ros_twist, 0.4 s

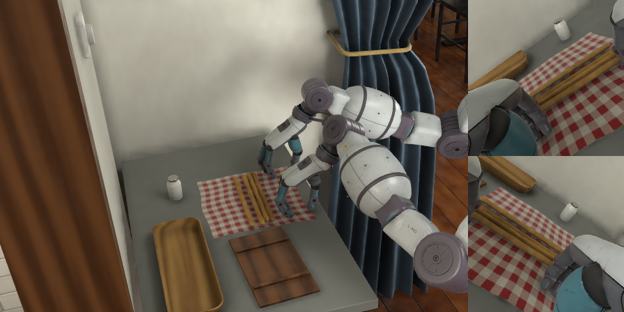R 726 -294 871, 1 0 -100, 96 27 1, 39, tips 21 29 153, 30 88 155, 6 88 154. L 676 -109 871, 1 0 -100, -96 -27 -1, 40, tips 22 -28 153, 30 -88 154, 5 -88 155. Base. Camera 653 1311 1912, 11 -85 -52, -99 -8 -9

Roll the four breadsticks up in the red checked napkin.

right_twist: {linear: {x: -0.007, y: -0.003, z: 0.002}, angular: {x: 0.00, y: 0.00, z: 0.00}}
right_gripper: {position: 0.030}
right_thumb: {thumb_x: -0.001, thumb_y: 0.009, thumb_z: 0.001}
right_index: {index_x: 0.000, index_y: -0.014, index_z: 0.001}
right_middle: {middle_x: 0.000, middle_y: -0.013, middle_z: 0.000}
left_twist: {linear: {x: -0.007, y: -0.002, z: 0.000}, angular: {x: 0.00, y: 0.00, z: 0.00}}
left_gripper: {position: 0.029}
left_thumb: {thumb_x: 0.001, thumb_y: -0.016, thumb_z: 0.000}
left_index: {index_x: 0.000, index_y: 0.008, index_z: 0.000}
left_middle: {middle_x: 0.000, middle_y: 0.015, middle_z: 0.000}
cmd_vel: {linear: {x: 0.000, y: 0.000}, angular: {z: 0.000}}
